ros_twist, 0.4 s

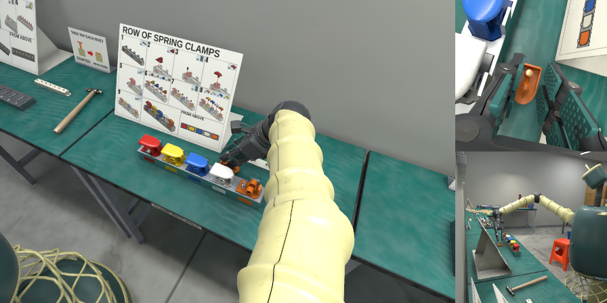R 731 -277 64, -17 54 -82, 96 30 0, 25. Base. Camera 377 -571 637, 48 42 -77, 67 -74 1

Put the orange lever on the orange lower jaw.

twist: {linear: {x: 0.001, y: 0.002, z: -0.032}, angular: {x: 0.00, y: 0.00, z: 0.00}}
gripper: {position: 0.025}
cmd_vel: {linear: {x: 0.000, y: 0.000}, angular: {z: 0.000}}
